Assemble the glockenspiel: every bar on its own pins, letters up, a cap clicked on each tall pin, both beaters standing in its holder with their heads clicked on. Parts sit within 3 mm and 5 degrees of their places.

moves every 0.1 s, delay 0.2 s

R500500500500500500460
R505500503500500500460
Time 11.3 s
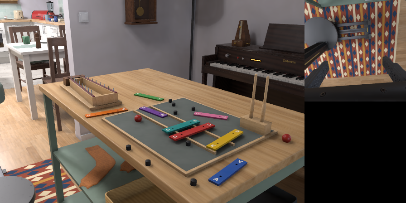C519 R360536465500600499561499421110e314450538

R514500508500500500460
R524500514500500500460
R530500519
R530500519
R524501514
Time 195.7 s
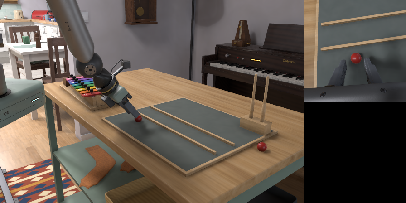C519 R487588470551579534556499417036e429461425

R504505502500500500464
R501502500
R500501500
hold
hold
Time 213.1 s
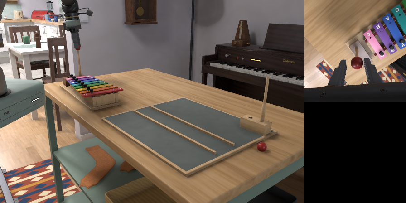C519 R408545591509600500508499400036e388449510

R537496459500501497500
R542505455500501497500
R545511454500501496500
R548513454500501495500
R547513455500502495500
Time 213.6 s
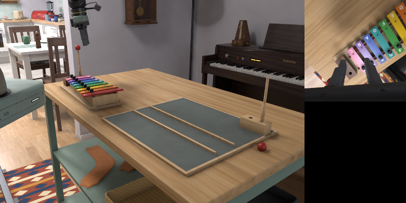C519 R428544570515599500507499400036e390442496

R547513455500502495500
R546511457500502495500
R546510457499502494500
R544511456499502494500
R543512453500502494500
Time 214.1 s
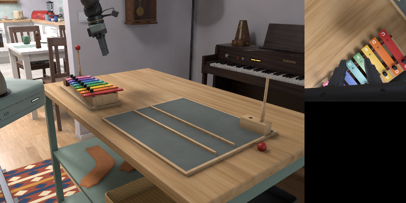C519 R455551546525597500503499400036e395440488

R545512452500502493500
R546511454500502493500
R547511455500502494500
R547511454500502493500
R547510453499502493500
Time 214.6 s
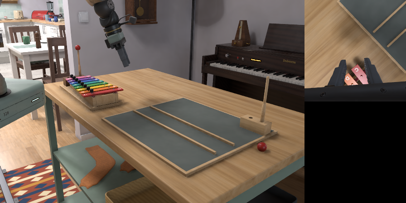C519 R481557520536593499499499400036e403442484

R545509454499502493500
R545511455500503493500
R546512455500502493500
R547512454499502493500
R548512452499502493500
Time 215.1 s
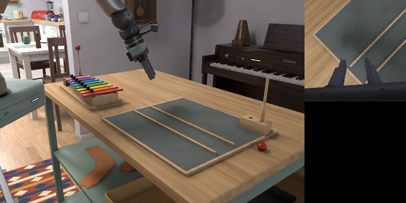C519 R507563495547588497495499400036e417448480

R547512452499502493500
R545513451500502494500
R543511453500502494500
R543508454499502494500
R543508455499502494500
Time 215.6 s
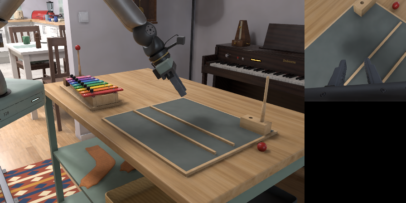C519 R533570467557582493491498400036e434459469

R544510454500502494500
R545511454500501495500
R546512456499501495500
R545516457499501495500
R541521459500501496500
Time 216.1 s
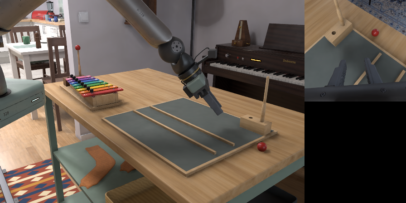C519 R558576442564576490488498401036e448477451

R531522466500501497500
R521520478500501497500
R511512491
R504505498
hold
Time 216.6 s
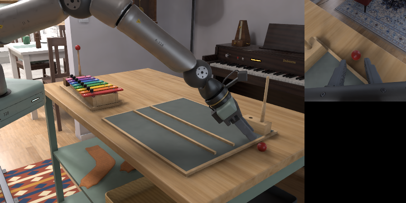C519 R572587426568573489486498401036e456497438

hold
hold
hold
R507506500
R514513500
R515516499
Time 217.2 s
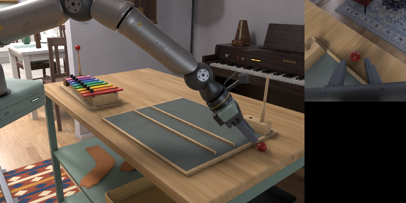C519 R574588427568572489486498401036e456499438

R514513498
R510510498
R505507498500500499464
hold
R501500500
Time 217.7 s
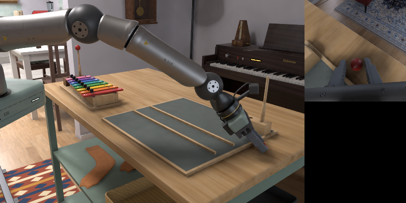C519 R580594426568572489486498401025e459512437

hold
hold
hold
R500492500
R500483499
R501471500
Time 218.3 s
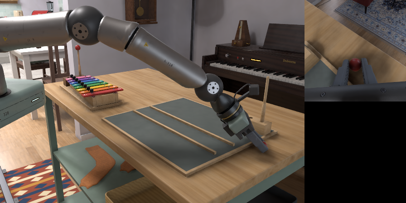C519 R580594426568572489486499401024e459511437

R502463501500499501500e494481492
R502454502500498501500
R502448502500498500500
R503446506500497500500
R504447510500497500500
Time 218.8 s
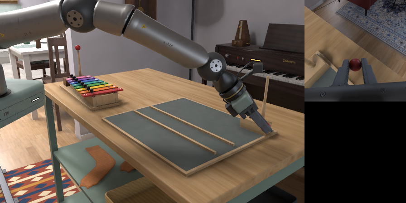C519 R581574426568572490488498401024e455499434

R506450519500497500500
R509455529500497500500
R514468537500498500500
R516482541500498500500
R514495535
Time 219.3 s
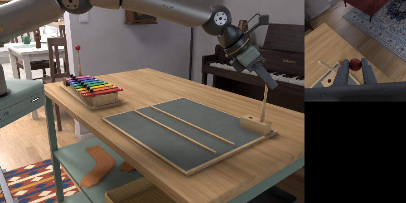C519 R585546437569572494493498400024e455494440

R509501524
R505502511500500500500
hold
hold
hold
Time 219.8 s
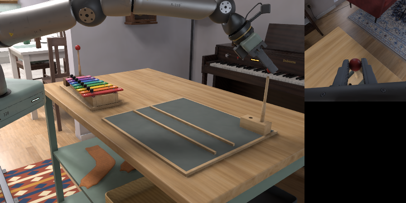C519 R590544450569573495495498400024e459502450

R500500501
R499502501
R497504501
R497505500
R496505500
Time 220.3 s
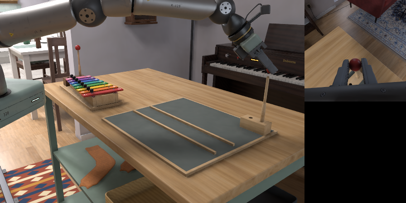C519 R589545451569572495495498400024e458500449

R497504500
R498502500
R500503500
R500503500
R500505501
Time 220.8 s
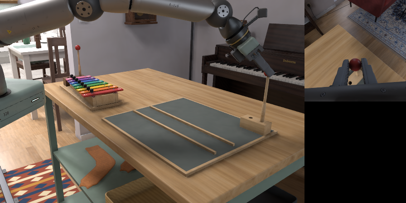C519 R588547451569573495495498400024e457498448

R500505500
R500506500
R500507500
R500509501
R500510501
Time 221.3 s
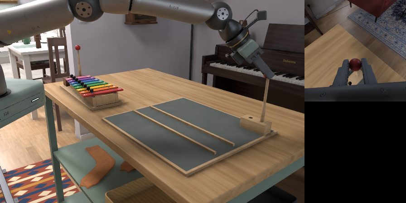C519 R588549451569572495495498400024e458498448

R500512500
R500513500
R500498500500500501500
hold
hold
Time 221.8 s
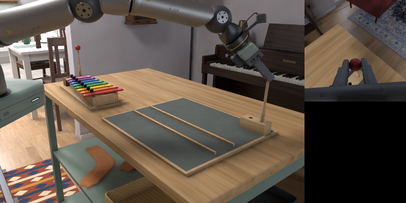C519 R588550451569572495495498400024e458498448

hold
R500500500
hold
R500497500
R500488501
R501479501
R501473500
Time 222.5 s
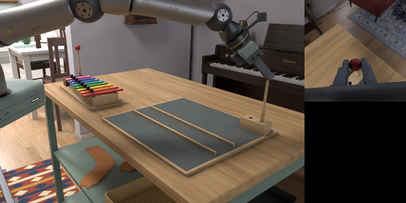C519 R588549451569572495495498400024e458498448

R496470503
R484466511
R471468520500499501500
R460478526500499501500
R455489531
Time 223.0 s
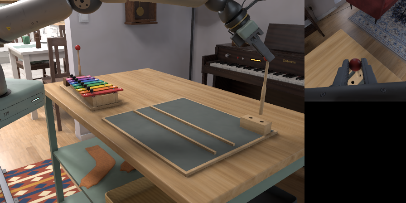C519 R584532455569572495495498400024e451482449

R451497537
R450503540
R448505538500499501500
R446505536e464468522
R445503538
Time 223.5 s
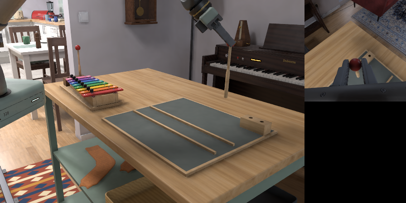C519 R557528474569572496496498400024e431455459

R446502541500499501500
R448501539
R450501536
R450501538499499501500
R450501540
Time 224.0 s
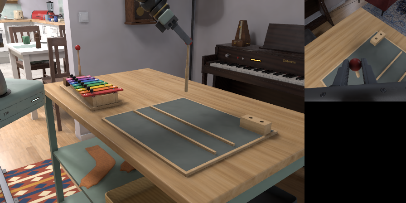C519 R527529494569572497497499400024e409442472

R449501542500499500500
R448501543
R447501540
R447502538500499501500
R448503538
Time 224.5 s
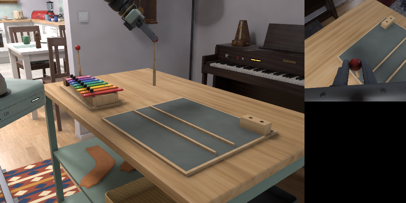C519 R498529516569572498499498400024e392436478

R449504538
R449504539499499500500
R448503539
R448504538500499500500
R448504537
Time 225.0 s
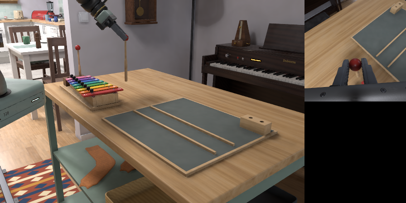C519 R468531537569572499501498400024e383435480

R448502538
R448501539500499501500
R448501539
R448501538500499500500
R448502539
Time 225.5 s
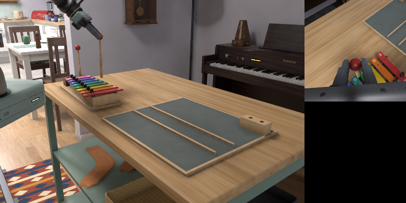C519 R439532558569573500502498400024e379437488

R449504540
R451504539
R455505535500499500500
R466509526
R480512517
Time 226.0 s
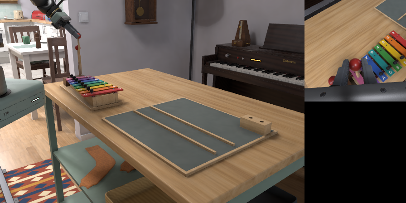C519 R410534579569573500503498400024e375443504

R491508508
hold
hold
hold
hold
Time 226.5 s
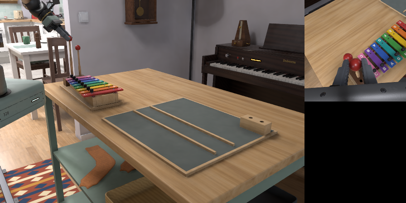C519 R402537585569573501503498400024e373446509

R499504500500500500504
R499507500
R499507500
R500505500500500501500
R500505500500500508500
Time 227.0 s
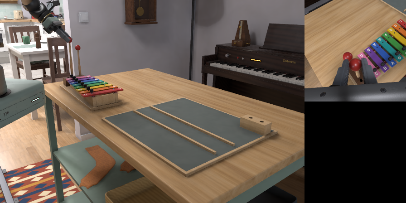C519 R401539585569572501503498400025e373447510

R500506500499500515500
R499506499499500517500
R498506499500500517500
R498506499500500518500
R499505500499500518500
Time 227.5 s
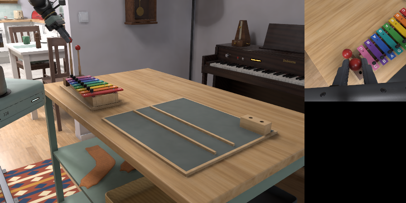C519 R401540585551586501504499400025e379445506

R499505501499500518500
R499505500499500518500
R498505499500500517500
R498505500500500517500
R498505500499500518500
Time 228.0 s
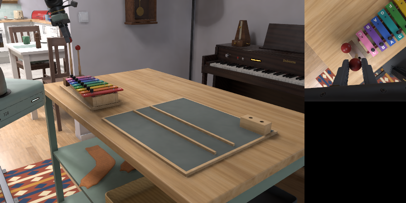C519 R400540585521598500504499400025e387445503

R500505500499500517500
R499505499500500510500
R499505499500500504500
hold
hold
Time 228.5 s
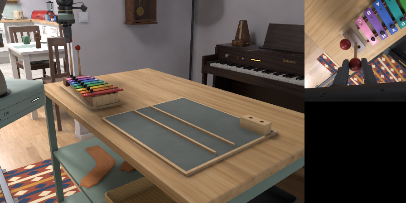C519 R400541585500600500504500400025e395447502

R500501499499500500490
R498497497
R492495494500500498500
R487495492501500497500
R490498494500500498500
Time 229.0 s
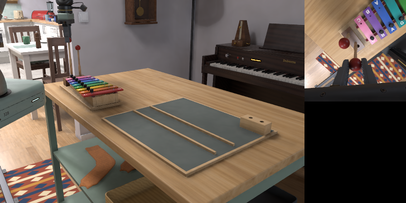C519 R398540584501600499504499400024e393446501

hold
hold
hold
hold
R501500500
R502501500500500499500
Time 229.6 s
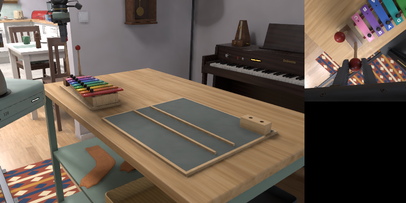C519 R396539583502600499504499400024e391444500

R502504500
R500506500
R500506500
R500505500
R500500500
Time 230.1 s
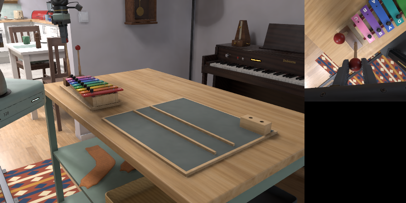C519 R396541583503600499504499400024e391445500

hold
hold
hold
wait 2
R499496499
R499493499
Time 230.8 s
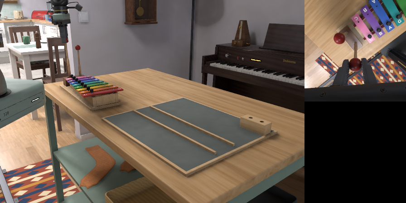C519 R396541582503600499504499400024e391445500

hold
R500499500
hold
hold
R499499500501500502500
R498499500501500503500
